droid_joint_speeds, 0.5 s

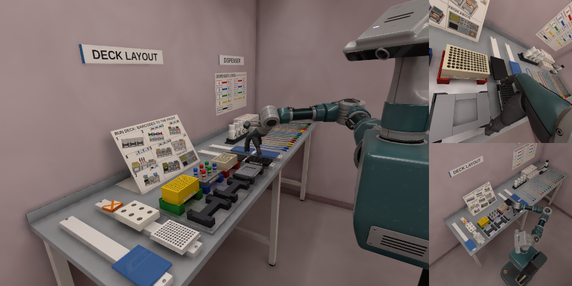R joints 118 75 -117 109 61 -75 72, 531 -390 108, -1 -1 -100, 82 -57 0, 96, tips 15 -13 123, 24 106 124, 6 106 125, -10 40 65, -22 40 58. Torso joints 596. Base. Camera 132 559 489, 52 -80 -30, -84 -54 -4

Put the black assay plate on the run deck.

[-0.10, -0.20, -0.04, -0.40, 0.01, -0.42, 0.80, 0.00, 0.000, 0.000, 0.000, 0.000, 0.000, 0.000, 0.000, 0.000, 0.000, 0.000, 0.000, 0.002, 0.000, 0.000, 0.000, 0.001, 0.000, 0.000, 0.000]
